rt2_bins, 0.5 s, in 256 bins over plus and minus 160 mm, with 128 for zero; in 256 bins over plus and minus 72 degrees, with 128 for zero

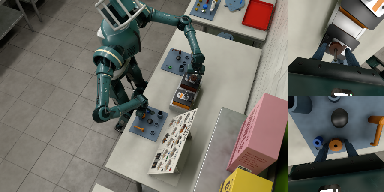R 290 -273 24, 0 0 -100, 1 -100 0, 52. L 526 69 162, 0 0 -100, -95 -30 0, 61. Base. Camera 664 -1018 1679, -22 46 -86, 91 41 -2

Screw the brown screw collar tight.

0 128 128 128 128 128 128 134 129 128 128 128 128 187 115 128 128 128
